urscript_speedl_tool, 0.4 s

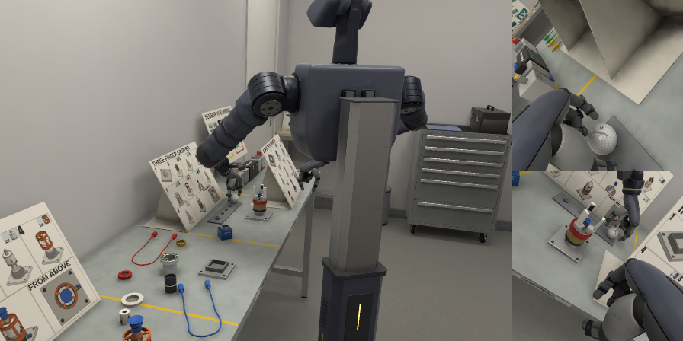R 230 507 1602, 0 100 1, -95 0 30, 16, tips 15 25 124, 15 69 126, 7 43 74, -10 40 66, -21 39 60. L -84 591 1723, 0 100 -1, -52 -1 -85, 41, tips 15 -8 125, 15 -85 125, 7 -43 74, -10 -40 66, -22 -40 59. Base. Camera 632, 1 26 96, 100 -2 0

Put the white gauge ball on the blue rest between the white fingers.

speedl(in_tool([0.000, 0.000, 0.000, 0.00, 0.00, 0.00]), a=5) # right
rq_move(212) # right
set_thumb([0.000, 0.000, 0.000]) # right
set_index([0.000, 0.000, 0.000]) # right
set_middle([0.000, 0.000, 0.000]) # right
set_ring([0.000, 0.000, 0.000]) # right
set_little([0.000, 0.000, 0.000]) # right
speedl(in_tool([0.000, -0.001, 0.009, 0.00, 0.00, 0.00]), a=5) # left
rq_move(165) # left
set_thumb([0.000, -0.023, 0.000]) # left
set_index([0.000, 0.023, 0.000]) # left
set_middle([0.000, 0.000, 0.000]) # left
set_ring([0.000, 0.000, 0.000]) # left
set_little([0.000, 0.000, 0.000]) # left
set_base([0.000, 0.000, 0.000])
